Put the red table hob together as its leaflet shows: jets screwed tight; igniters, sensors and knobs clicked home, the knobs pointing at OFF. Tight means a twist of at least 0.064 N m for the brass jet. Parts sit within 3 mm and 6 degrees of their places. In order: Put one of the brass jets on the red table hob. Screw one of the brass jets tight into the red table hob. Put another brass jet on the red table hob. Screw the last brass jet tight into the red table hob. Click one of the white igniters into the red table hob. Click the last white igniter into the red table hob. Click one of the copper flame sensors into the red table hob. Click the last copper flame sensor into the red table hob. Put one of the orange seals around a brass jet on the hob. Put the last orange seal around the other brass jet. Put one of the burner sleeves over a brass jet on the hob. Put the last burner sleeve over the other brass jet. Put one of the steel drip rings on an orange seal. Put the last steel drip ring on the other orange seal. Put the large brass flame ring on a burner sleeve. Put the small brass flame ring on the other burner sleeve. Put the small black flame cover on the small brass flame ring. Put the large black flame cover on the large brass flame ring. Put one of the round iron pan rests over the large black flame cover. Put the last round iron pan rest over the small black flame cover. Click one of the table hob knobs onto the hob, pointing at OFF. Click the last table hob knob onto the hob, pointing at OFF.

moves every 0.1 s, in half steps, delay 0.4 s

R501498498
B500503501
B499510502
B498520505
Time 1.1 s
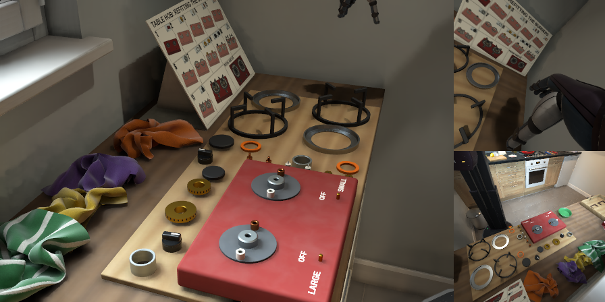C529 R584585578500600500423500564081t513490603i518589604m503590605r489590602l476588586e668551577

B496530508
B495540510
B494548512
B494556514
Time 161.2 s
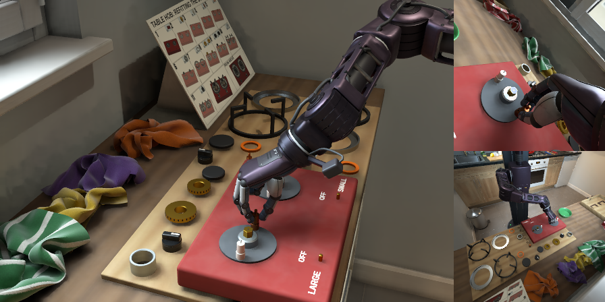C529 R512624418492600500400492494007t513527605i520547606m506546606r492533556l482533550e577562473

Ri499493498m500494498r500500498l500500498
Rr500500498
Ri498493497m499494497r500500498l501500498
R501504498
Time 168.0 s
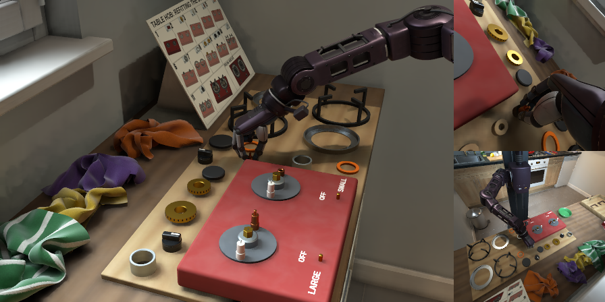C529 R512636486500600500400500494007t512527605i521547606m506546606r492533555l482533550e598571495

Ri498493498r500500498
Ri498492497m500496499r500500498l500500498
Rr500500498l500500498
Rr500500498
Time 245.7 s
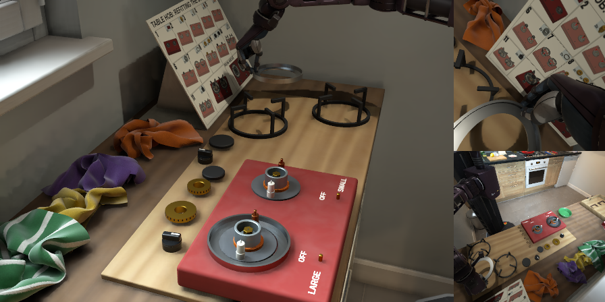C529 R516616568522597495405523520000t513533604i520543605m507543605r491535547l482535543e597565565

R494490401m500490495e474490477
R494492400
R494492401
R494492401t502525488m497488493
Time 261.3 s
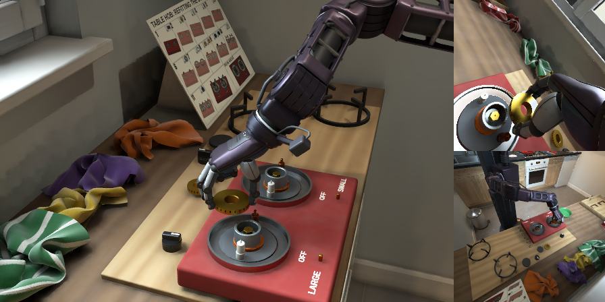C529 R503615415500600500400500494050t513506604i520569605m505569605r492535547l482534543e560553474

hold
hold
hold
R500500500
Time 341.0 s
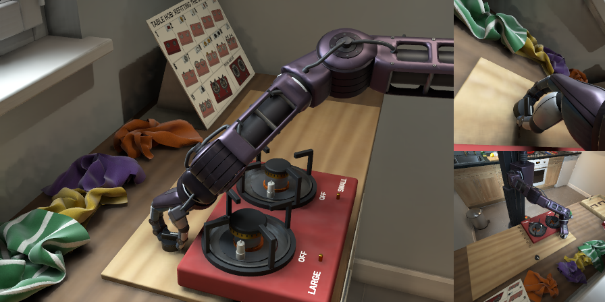C529 R477639421500600500425500566026t513519604i520558605m505557605r492534551l483533547e546567441

Rr500501498l500501499
hold
hold
R501498498500484500500
R501496498500470500500r499501499l500501499
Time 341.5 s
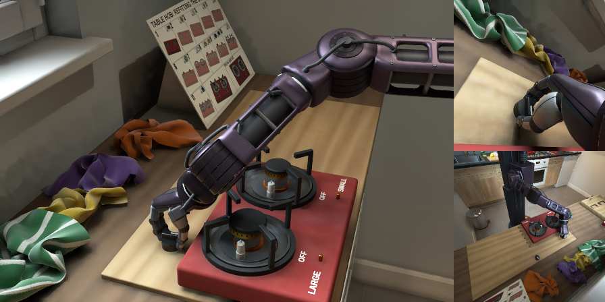C529 R477639421500600500425500566026t513519604i519558605m505557605r492533549l482533544e546567441

R500494500500462500500
R501494498500460500500
R501496498500460500500e510490528
R501496498500460500500
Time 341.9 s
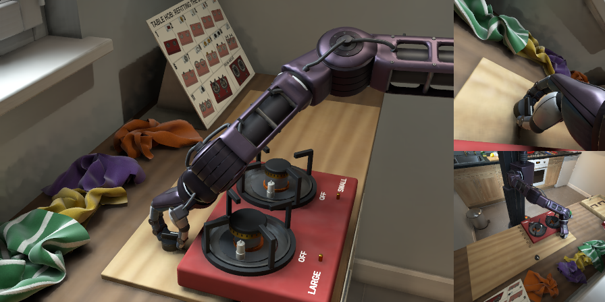C529 R477639421500600500421500561026t513519604i519558605m505557605r492534548l482534544e547567442

R500496500500460500500
R502496501497460501500
R503498499497460501500
R503500499500460500500
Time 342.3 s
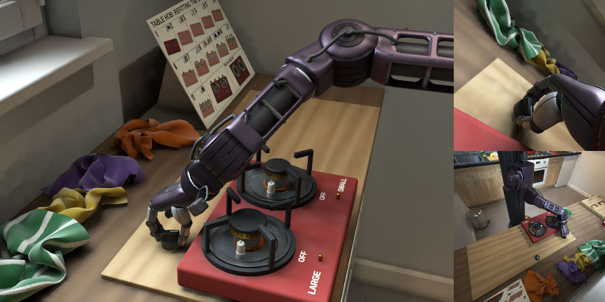C529 R476638421500600501408500538026t513519604i519558605m505557605r491535547l482535543e548566448

R503500499500460500500e504498514
R503500499500462500500
R503498499500462500500
R503500499500460500500
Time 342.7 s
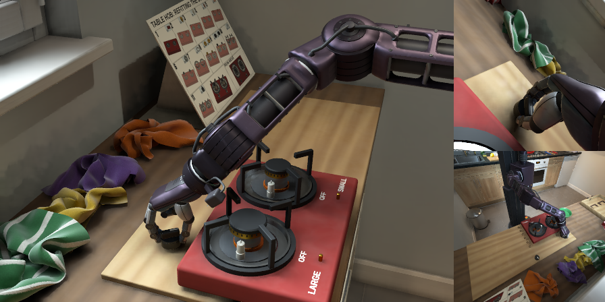C529 R476638421500600500401500512026t513519604i519558605m505557605r491535547l482535543e550565454

R501498498500460500500
R501498498500460500500
R501498498500460500500
R503498499500460500500
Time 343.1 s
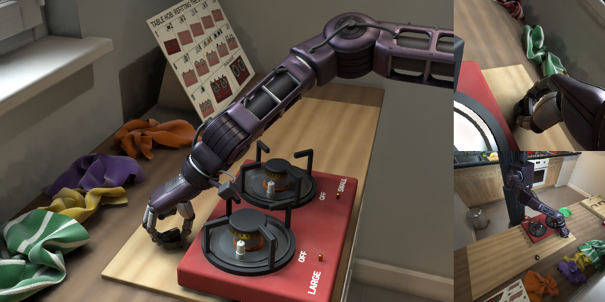C529 R476638421500600500401500485026t513519604i519558605m505557605r491535547l482535543e552565456

R503498499499460502500
R503498499499460502500
R502502501502458501500
R503502499502462501500
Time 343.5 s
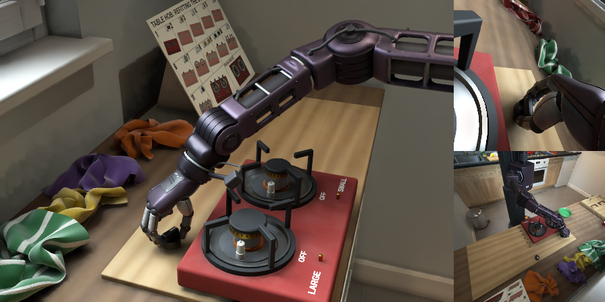C529 R476638421500600500409500459026t513519604i519558605m505557605r491535547l482535543e553569459

R503502499500474500500
R503502497
hold
hold
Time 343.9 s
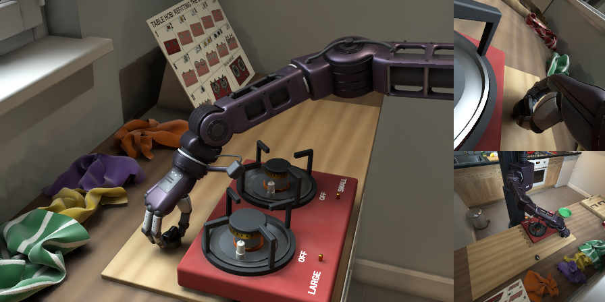C529 R476638421500600500423500436026t513519604i519558605m505557605r491535547l482535543e553575459

hold
Rt501515496i500493498m500493497
R500498500t501500500i500499500m500499500
Rt500498500i500502500m500502500
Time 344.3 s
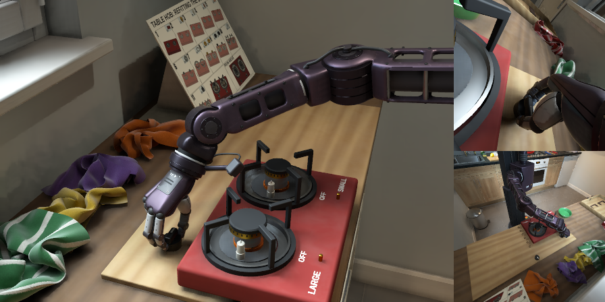C529 R476639421500600500428500430026t513519604i519558605m505557605r491535547l482535543e553578458

R501498498t500496500i499504500m500504500
Rt500491500i500511500m500511500r500500501l500500501
Rt500490500i500511500m500512500r500499505l501498502
Rt500494500i500506500m501508500r500499504l500498504
Rt500499500i500501500m501502500l500499503
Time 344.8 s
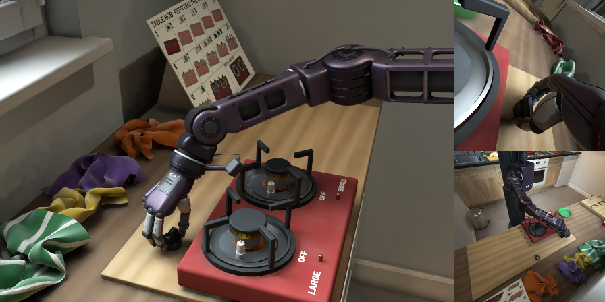C529 R476639421500600500428500430030t513516605i520560605m505559605r491535547l482535543e553578457

Rr500500502l500500502
Rl500501503
Rr500500502
Rr500500502l500500501
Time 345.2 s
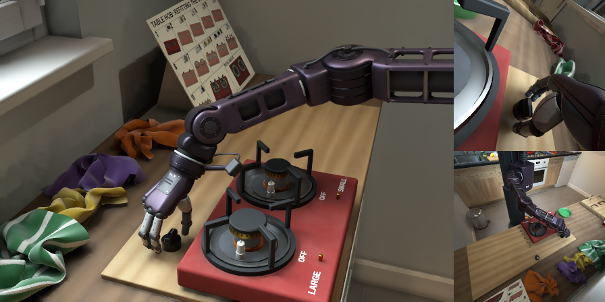C529 R476639421500600500428500430049t513508605i519570605m505570605r491534551l482533546e553578457

R503488499l500500501
R503470499499504502500r500500502
R500454500502512501500e506460514
R503452499502526501500e501448515
R503458499500536500500l501499500e505444516
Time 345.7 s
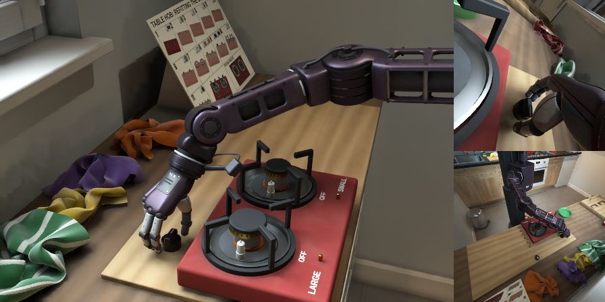C529 R476639421500600500428500430047t513509605i519569605m506569605r491534553l481534549e553578457

R504472499498540499500
R503482499500540500500
R501488496500540500500l500500501
R502490494500542500500
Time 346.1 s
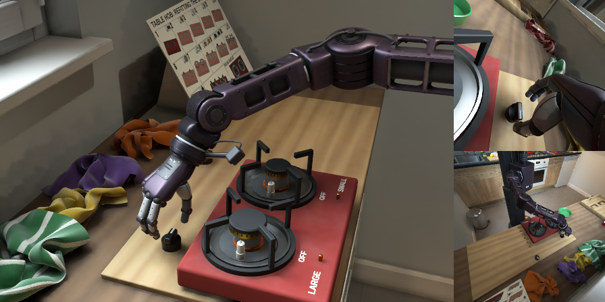C529 R476631421500600500421500439047t513509605i520569605m506569605r491534555l481534549e553572460

R503492497500542500500
R503492499500542500500e497482491
R503492499500542500500e496496492
R501492498500542500500e495494488
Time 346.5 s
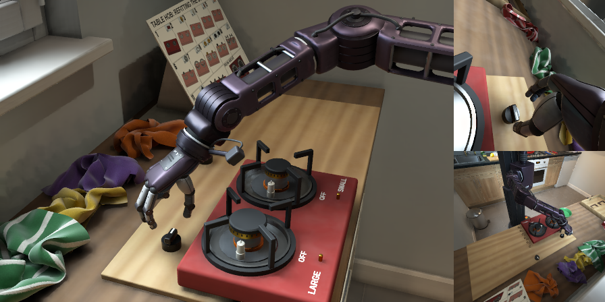C529 R476627421500600500407500463047t513509605i520569605m506569605r492534555l482533550e554563461

R501494496500542500500
R501494496500542500500
R503496497500540500500
R503496499500540500500
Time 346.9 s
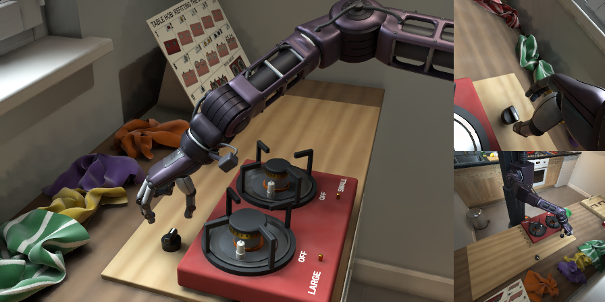C529 R476626422500600500400500490047t513509605i520569605m506569605r491534555l482533550e553559459

R503496499500542500500
R503500499502542501500
R501502498502542501500e489498467
R501506496502540501500
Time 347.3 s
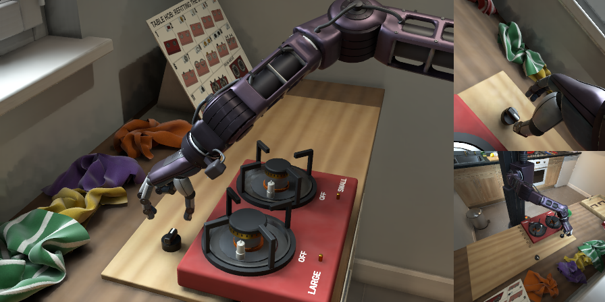C529 R476625421500600500402500518047t513509605i520569605m506569605r491534555l482533550e552558455

R503512497500540500500
R503520499500538500500
R503526499500532500500
R501522498500520500500
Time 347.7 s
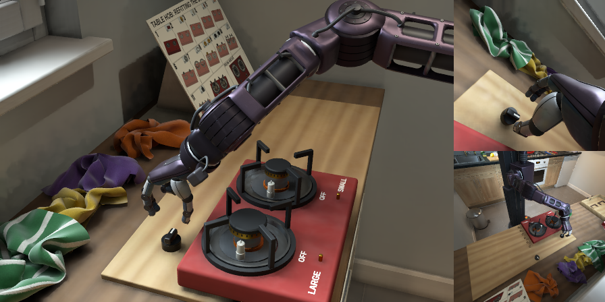C529 R476626422500600500411500545047t513509605i520569605m506569605r491534555l482533550e550558450

hold
hold
R503498499502500501500
hold
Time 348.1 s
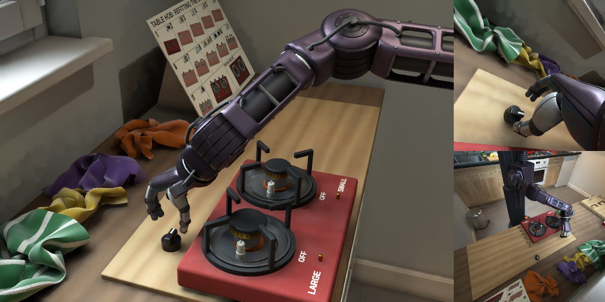C529 R477630421500600500424500565047t513509605i520569605m506569605r491534555l482533550e547561444

hold
R503512497
R503524497
R503532497
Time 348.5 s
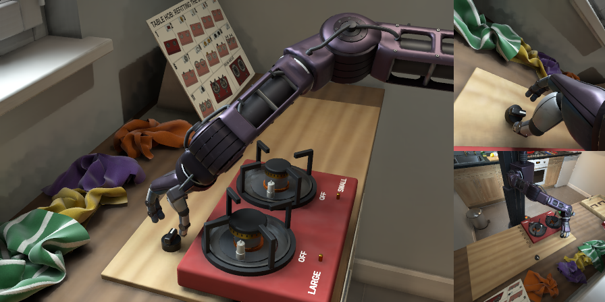C529 R476631422500600500425500566047t513509605i520569605m506569605r491534555l482533550e547562442

R501528498
R503522499500500500500
R503514499
R503508499
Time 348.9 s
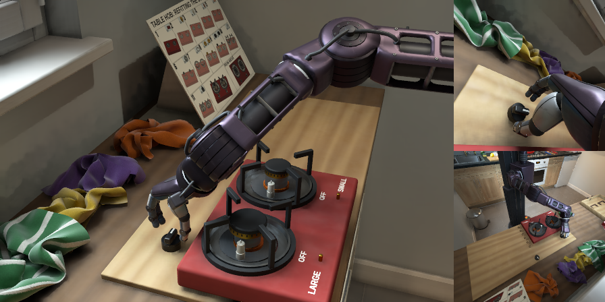C529 R477634421500600500425499566047t513509605i520569605m506569605r491534555l482533550e547563442

R503504499
R503502497
hold
hold
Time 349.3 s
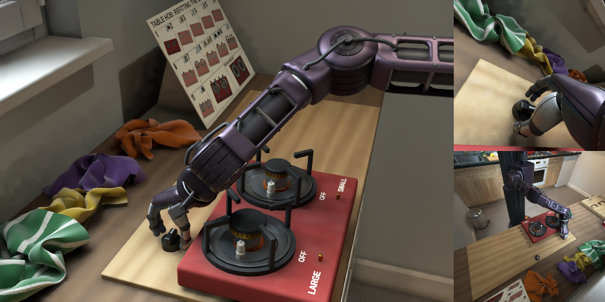C529 R477638421500600500425500566047t513509605i520569605m506569605r491534555l482533550e546566441

Rt500505500i500495500m500495500
hold
Rt500505500i500495500m500495500
Rt500504500i500495500m500495500
Rt500504500i500495500m500495500
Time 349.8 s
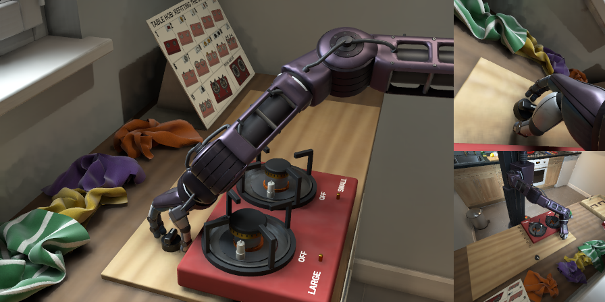C529 R477639421500600500425500566047t513509605i520569605m506569605r491534555l482533550e546567441

Rt500504500i500495500m500495500
Rt500504500i500495500m500495500
Rt499500500i500495500m500494500
Rt500505499i500498500m500497499
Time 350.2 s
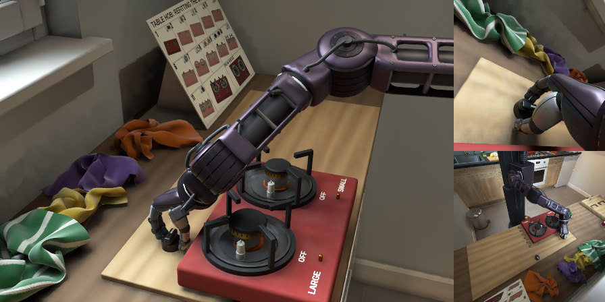C529 R477639421500600500425500566036t513514605i520563605m505563605r491534555l482533550e546567441

Rt501518496i499494498m499493497r500500498l501500498
Rt503530491i499490497m499490495
Rt503531489i499487495m499487494r500500497
Rt502521494i499490497m500491496l501500498
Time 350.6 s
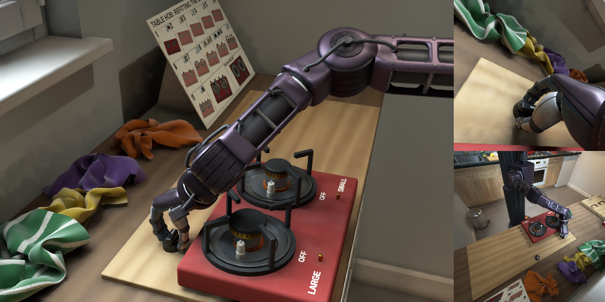C529 R477639421500600500425500566030t513516605i520558606m506558606r491534555l482533550e546567441

Rt501519495m500491497r500500498
Rr500500498l500500498
Rr500500498l500500498
hold
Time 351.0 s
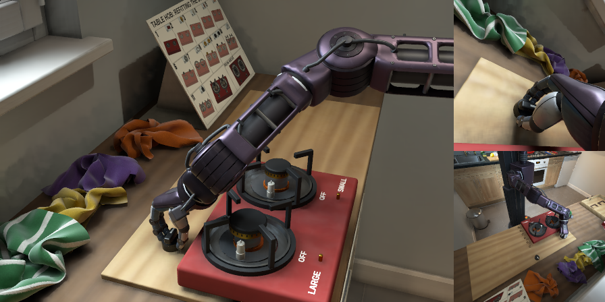C529 R477639421500600500425500566026t513520604i520559605m505557605r492534553l482533548e546567441

R501496498r500500498l500500498
R503488497e501486498
R506470496500498500500
R517448493500492500500r500501498l500501499
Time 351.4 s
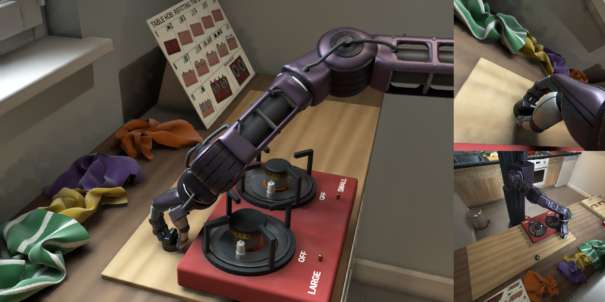C529 R477639421500600500425500566026t513519604i520559605m505558605r492534551l482533546e546567441

R530424491500486500500
R545412485500478500500
R557414480500468500500t502522493i499488497m500490496r500501499l500501499e530428551
R560426477501462498500t502525491i498487496m500488495
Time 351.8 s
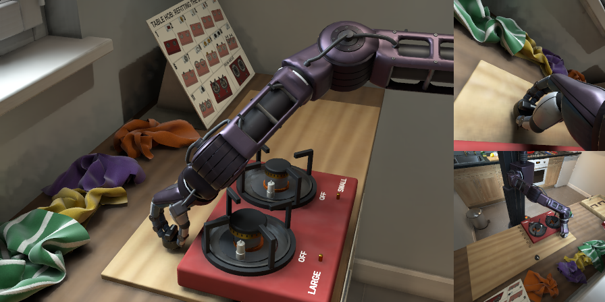C529 R477635421500600500425500566026t513519604i520559605m505558605r492534549l482533544e546565441

R557436480501460498500t503527490i498485496m500487495
R550444480501460498500r499501500
R548452482500458500500
R545462483500458500500
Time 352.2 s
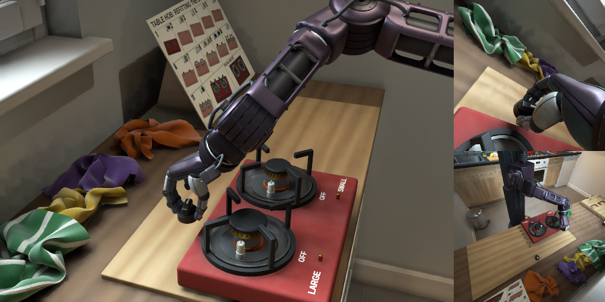C529 R486620418499600500415499552026t513519604i520559605m505557605r492535547l482535543e551553450

R545474483499458497500
R545486483499460497500e525490533
R545494483500460500500t502523492i499486496m500489496e524492531
R543498482500460500500t501518495i499489497m500491497
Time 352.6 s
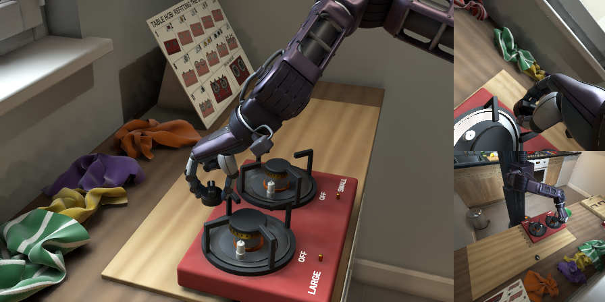C529 R496609414499600501404499526026t513520604i520559605m505557605r491536547l482535543e557544459

R543498484500458500500
R543498484501458498500
R543498484500460500500
R543498482500460500500
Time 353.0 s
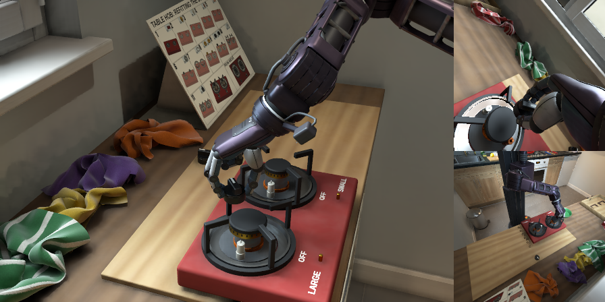C529 R504607411499600500400499499026t513520604i520559605m505557605r491536547l481535543e562542466

R545500485498460499500
R545504483501460498500e517500520
R548512482500458500500e514502515
R551522478500458500500
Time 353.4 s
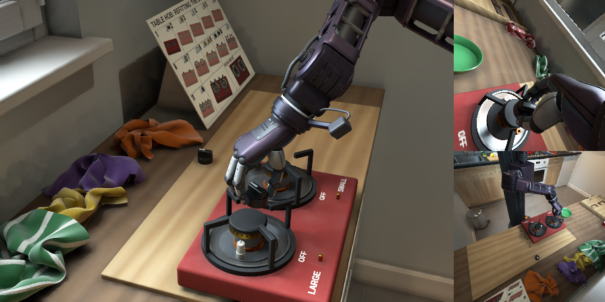C529 R512607408499600500404499471026t513519604i520559605m505557605r491536547l481535543e566543471

R555532480500460500500m500492497
R557538478501462498500
R562544478501462498500t502519495
R555542480501470498500
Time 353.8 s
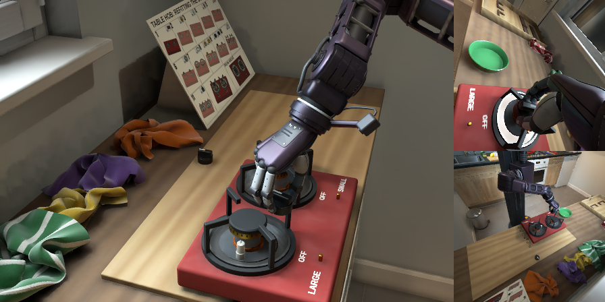C529 R521608405499600500416499446026t513519604i520559605m505557605r491536547l481535543e569543475

R538536487498482499500
R520524492498492499500
hold
R503502497
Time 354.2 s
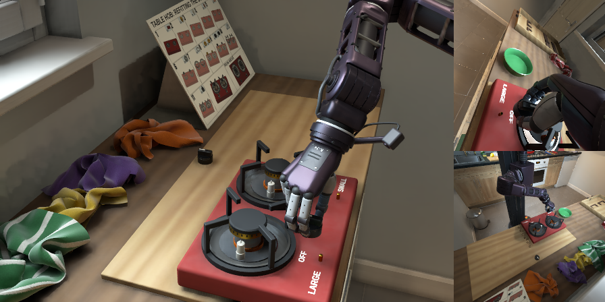C529 R532616401500600500433500426026t513519604i520558605m506557605r491536547l481535543e570547477

hold
hold
hold
hold
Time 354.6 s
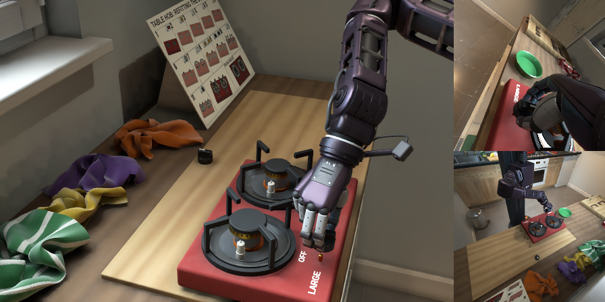C529 R536620400500600500437500422026t513519604i520558605m506557605r491536547l481535543e569551477

hold
hold
R500500500
hold
R501500498
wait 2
R501502498502508501500
R499504497502514501500
R501508498500512500500t503519494i498489497
R501510498
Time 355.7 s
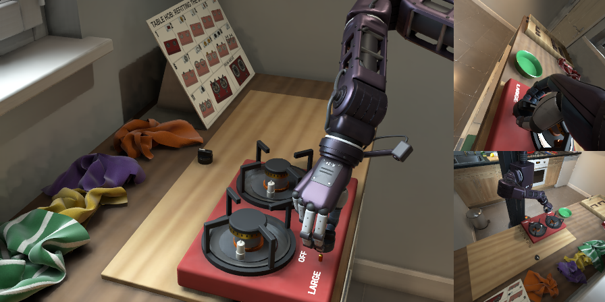C529 R536620400500600500437500422026t513519604i520558605m506557605r491536547l481535543e569551477

R502510501
R501510498
R501510498
R501512498
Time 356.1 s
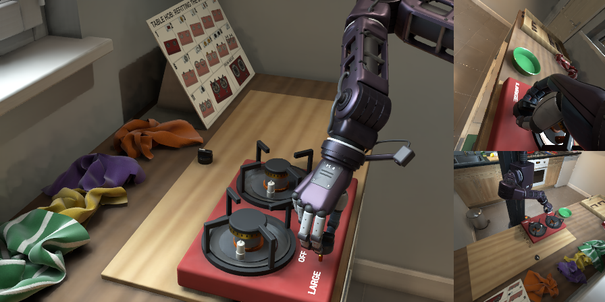C529 R536622400500600500432500427026t513519604i520559605m506557605r491536547l481535543e568552477

R501512498
R501512498
R501510498
R503510499
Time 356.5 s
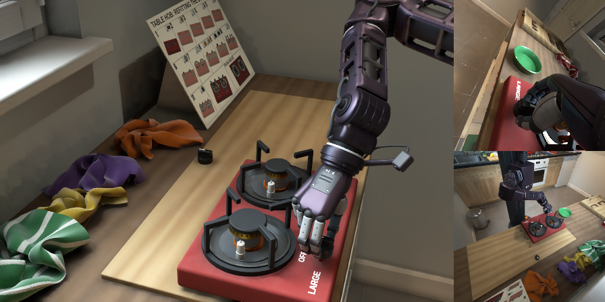C529 R536624400500600500432500427026t514519604i519559605m506557605r491536547l481535543e568554477

R503510499e498502499
R501510498
R501510498t500519495
R501512498
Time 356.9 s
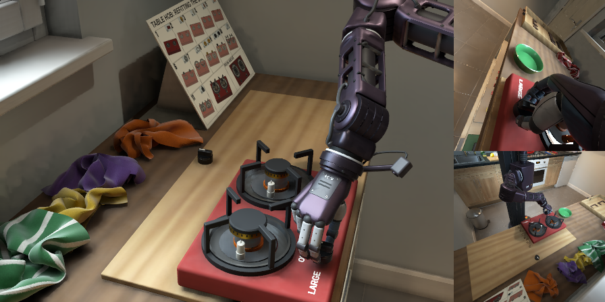C529 R536626400500600500432500427026t514519604i519559605m506557605r491536547l481535543e567556477

Rt501521494
Rt501524493i499487497m499491497
Rt502527491i499486496m499490497
Rt502528490m499489496
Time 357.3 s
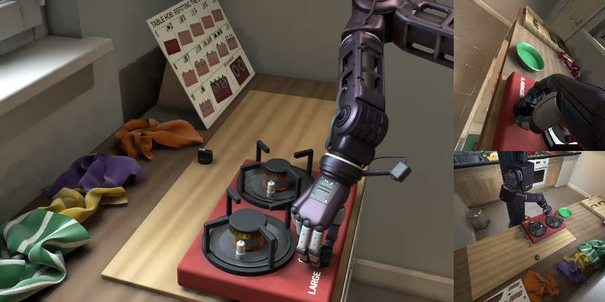C529 R536628400500600500432500427026t514519604i519558605m506557605r491536547l481535543e567557477

hold
R503506499500498500500
R503506499500492500500
R501506498501490498500
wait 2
R501506498502498501500
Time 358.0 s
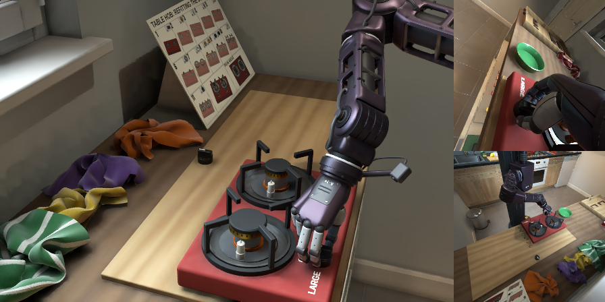C529 R536628400499600499433499426025t514519604i520558605m505556604r491536547l481535543e567557477

hold
Rt500528491i498485496m501490497
Rt500521494i498488497m500493498
R503504499t500507498i500496499m500497499
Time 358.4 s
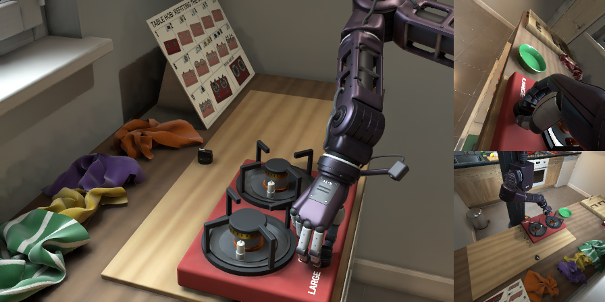C529 R536628400500600499435499424025t514519604i520558605m504556604r491536547l481535543e567556477

Rt500499500i500501500m499501500
R503502499t500497500i501503500m500503500
R503500497t500495500i500505500m500505500
R503484497t499492500i500509500m500510500r500500501l501498502
R503466497t499494500i500507500m501509500r500498505l501498503
R503448499t499497500i500504500r500499504l500499504
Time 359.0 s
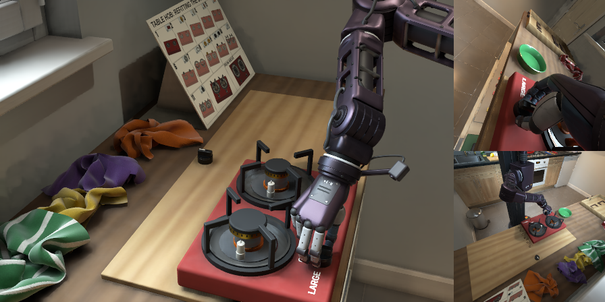C529 R536628400499600500436499423028t515518604i520559605m504557605r491536547l481535543e567556477

R503440499t499500500m501502500l500500503
R501434498r501498503l500500501
R501436498r501498503l500500501e518472508
R501444498l500500501
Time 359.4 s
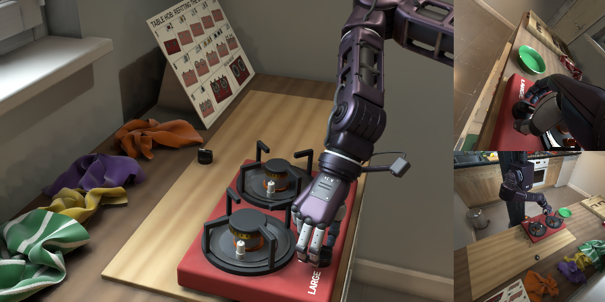C529 R536625400500600500436500423043t514511604i520567605m505566605r491535549l482533544e567554477

R500456500r500501502l501500503
R499474497
hold
hold
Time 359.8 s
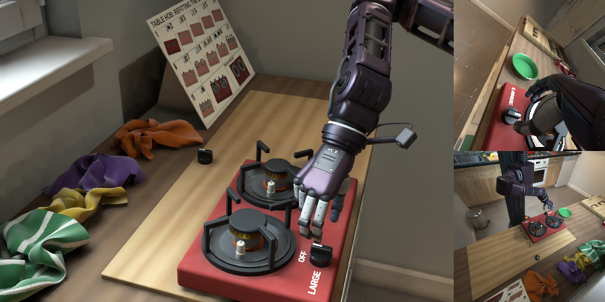C529 R536613400499600500436500423045t513511604i520568605m505568605r492533553l482533547e571547478

hold
B500499500
B498494500
B493483500
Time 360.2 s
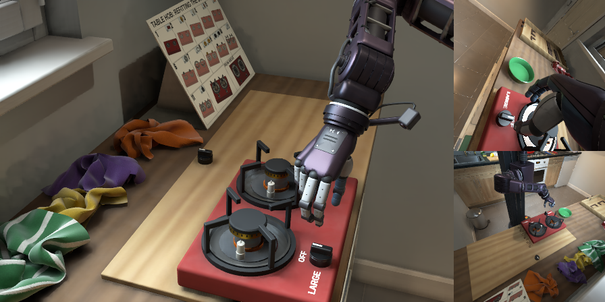C529 R536607400500600500436500423045t513511604i520568605m506568605r492534555l482533550e572544478

R503500503 B488471501
B484459501
B481451500
B479445500
